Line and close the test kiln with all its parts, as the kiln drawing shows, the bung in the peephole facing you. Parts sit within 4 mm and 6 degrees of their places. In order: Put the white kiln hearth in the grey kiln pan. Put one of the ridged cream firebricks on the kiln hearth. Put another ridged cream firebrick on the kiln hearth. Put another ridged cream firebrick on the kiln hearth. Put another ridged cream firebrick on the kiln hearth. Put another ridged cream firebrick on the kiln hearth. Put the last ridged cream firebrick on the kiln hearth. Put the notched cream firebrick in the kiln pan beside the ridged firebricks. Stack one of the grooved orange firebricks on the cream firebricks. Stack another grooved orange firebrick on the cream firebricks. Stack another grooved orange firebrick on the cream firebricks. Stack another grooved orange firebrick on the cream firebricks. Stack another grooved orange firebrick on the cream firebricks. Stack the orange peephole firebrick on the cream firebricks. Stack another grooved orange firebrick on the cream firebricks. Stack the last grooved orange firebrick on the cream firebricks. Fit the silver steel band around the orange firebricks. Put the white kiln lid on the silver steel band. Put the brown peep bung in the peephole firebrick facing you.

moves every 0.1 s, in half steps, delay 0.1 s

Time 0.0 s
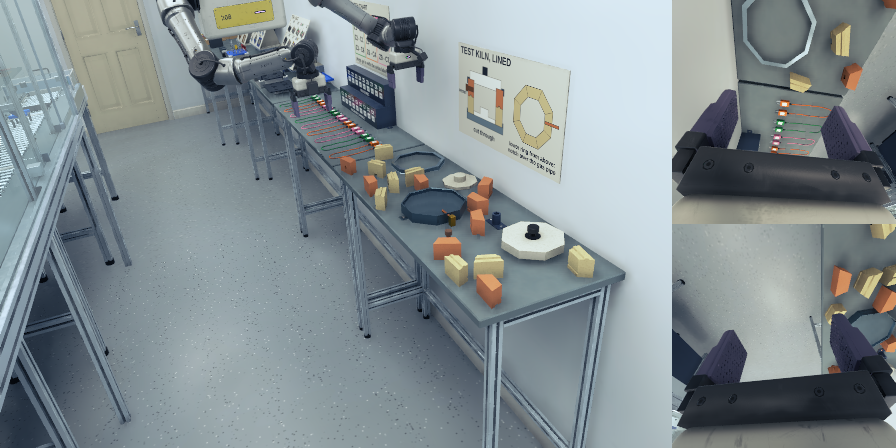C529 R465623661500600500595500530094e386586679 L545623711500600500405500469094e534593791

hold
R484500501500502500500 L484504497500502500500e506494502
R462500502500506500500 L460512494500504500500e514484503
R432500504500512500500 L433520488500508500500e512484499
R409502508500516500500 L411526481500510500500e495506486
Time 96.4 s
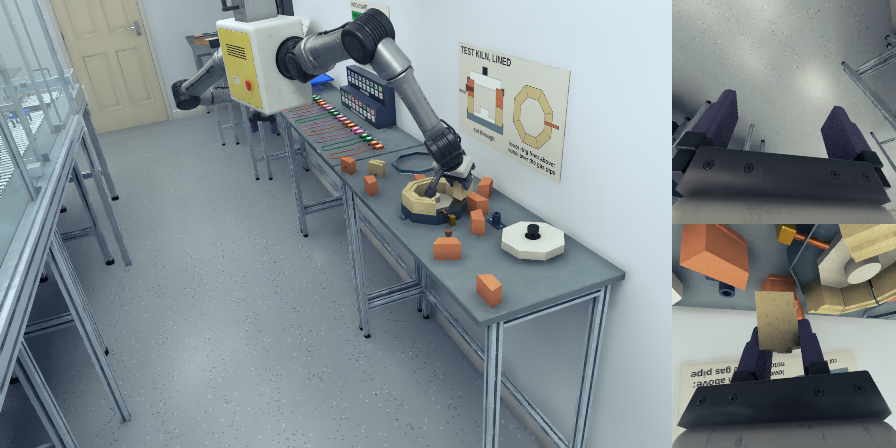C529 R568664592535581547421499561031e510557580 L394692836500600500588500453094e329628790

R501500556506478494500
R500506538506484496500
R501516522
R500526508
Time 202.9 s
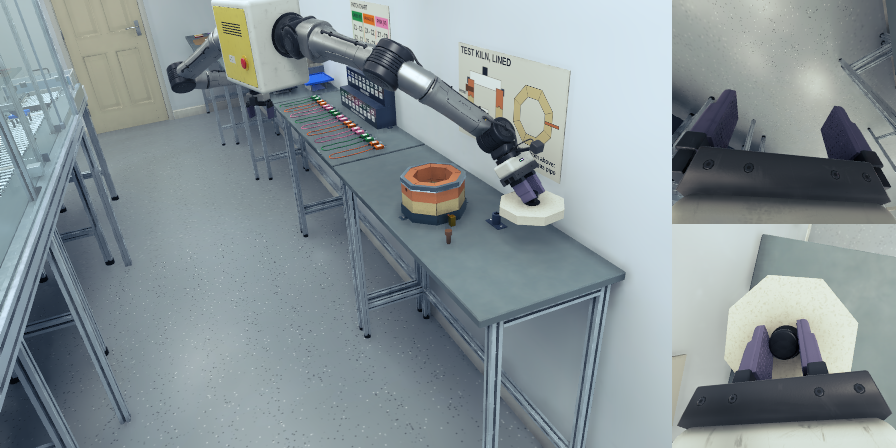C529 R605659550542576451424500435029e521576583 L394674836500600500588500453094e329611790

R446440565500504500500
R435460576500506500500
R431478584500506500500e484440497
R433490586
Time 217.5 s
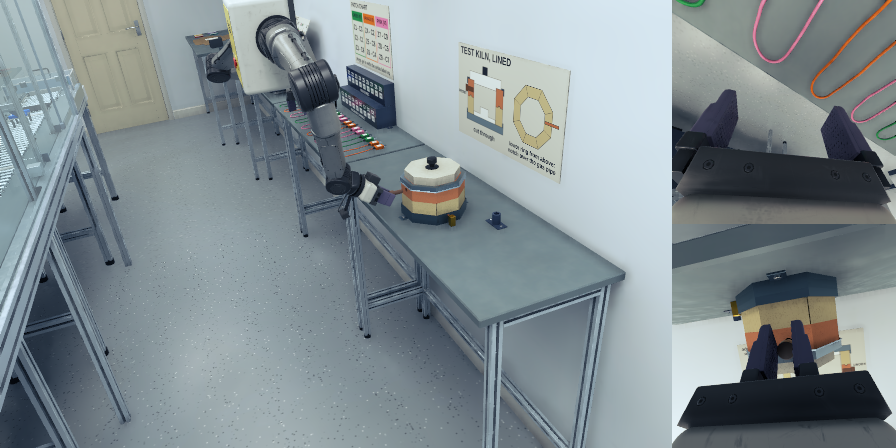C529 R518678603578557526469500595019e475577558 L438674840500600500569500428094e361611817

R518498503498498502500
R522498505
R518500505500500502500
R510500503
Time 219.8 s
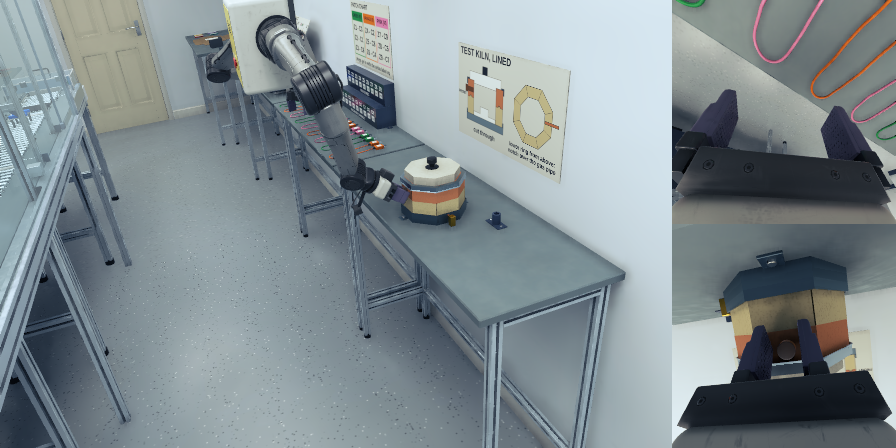C529 R528678606577558526468500595034e477579559 L438674840500600500569500428094e361611817

R488498497
R469494490
R451482485498500508500
R441464480493500522500
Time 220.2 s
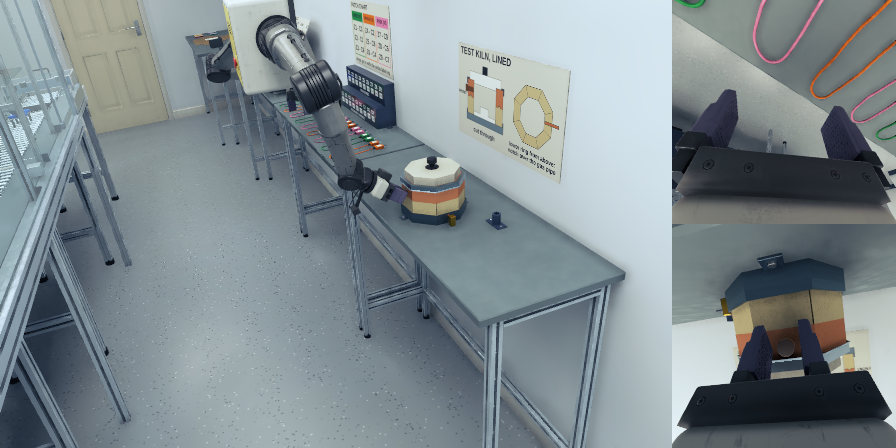C529 R523677605577559526468500595032e475575558 L438674840500600500569500428094e361611817

R447452481490500529500
R459448483488500533500
R467452490488500533500
R472456492490498529500
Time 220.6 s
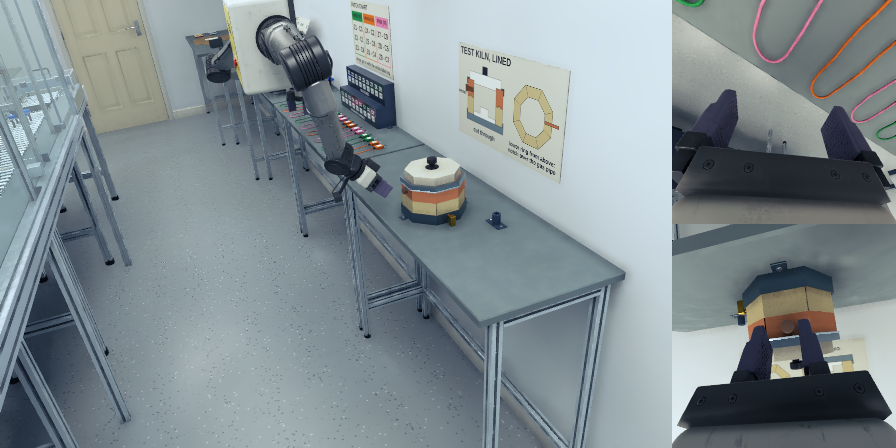C529 R514668602564574521469500595032e472561557 L438674840500600500569500428094e361611817

R476466493492498526500
R482474495495500520500e490456503
R490482497497500512500e494474504
hold
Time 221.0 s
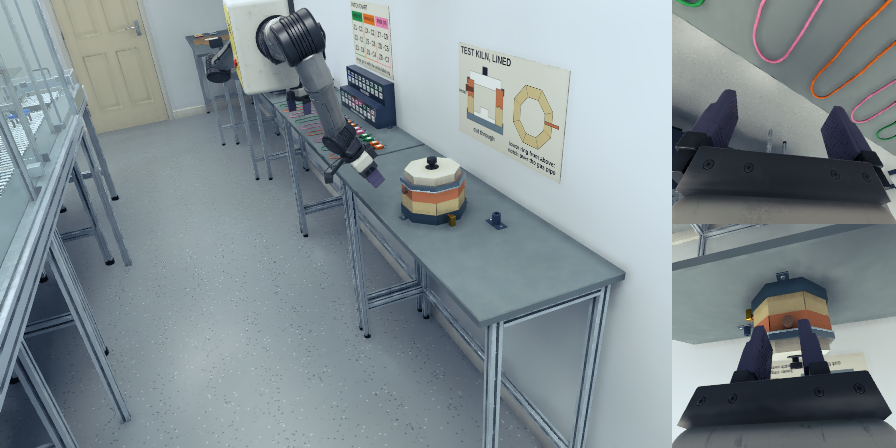C529 R509660600549586516468500595032e470549558 L438674840500600500569500428094e361611817

hold
hold
hold
hold
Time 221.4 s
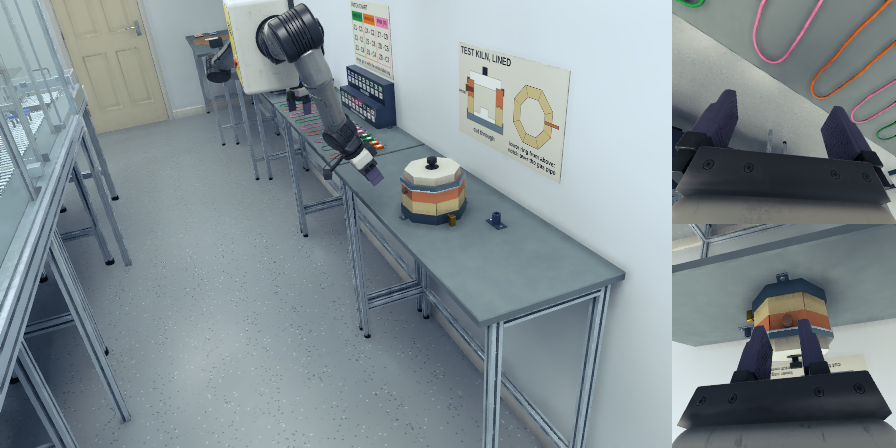C529 R508659600547587516468500595032e470547558 L438674840500600500569500428094e361611817

hold
hold
hold
hold
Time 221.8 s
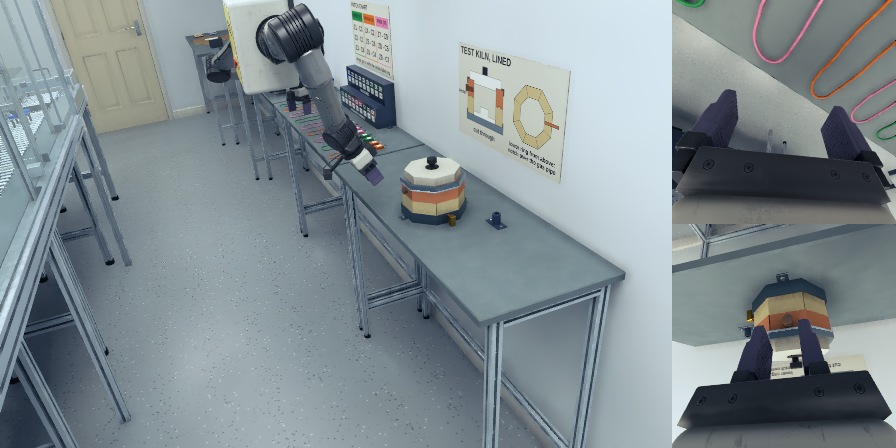C529 R508659600547587516468500595032e470547558 L438674840500600500569500428094e361611817

hold
hold
hold
hold
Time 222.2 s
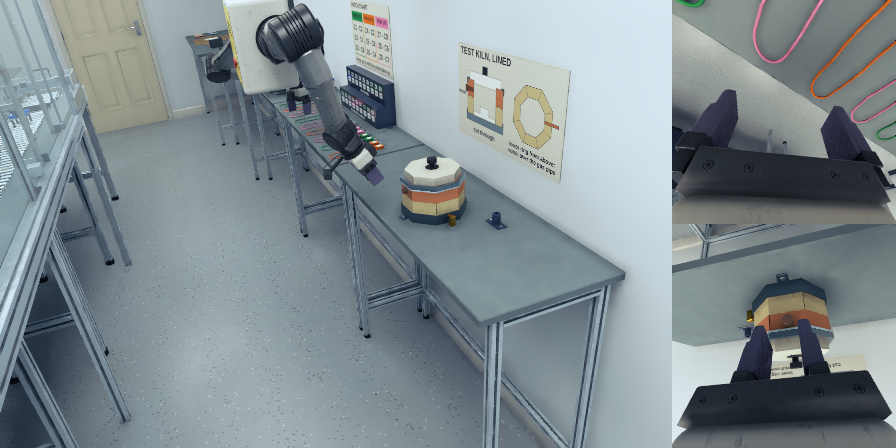C529 R508659600547587516468500595032e470547558 L438674840500600500569500428094e361611817

done
